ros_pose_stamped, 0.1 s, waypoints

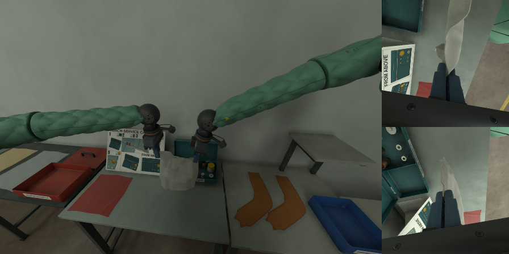R 593 -45 298, 3 22 -98, -99 16 0, 2. L 623 133 305, -1 -4 -100, -98 18 0, 2. Camera 155 -3 719, 87 -4 -49, -5 -100 0
right_pose: {position: {x: 0.5928, y: -0.0455, z: 0.2981}, orientation: {x: -0.644, y: 0.757, z: 0.071, w: 0.084}}
right_gripper: {position: 0.0019}
left_pose: {position: {x: 0.6234, y: 0.1334, z: 0.3051}, orientation: {x: 0.642, y: -0.767, z: 0.015, w: 0.017}}
left_gripper: {position: 0.0019}

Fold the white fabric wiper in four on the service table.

right_pose: {position: {x: 0.5890, y: -0.0510, z: 0.3015}, orientation: {x: -0.640, y: 0.764, z: 0.048, w: 0.057}}
right_gripper: {position: 0.0002}
left_pose: {position: {x: 0.6239, y: 0.1332, z: 0.3014}, orientation: {x: 0.642, y: -0.767, z: 0.012, w: 0.014}}
left_gripper: {position: 0.0002}
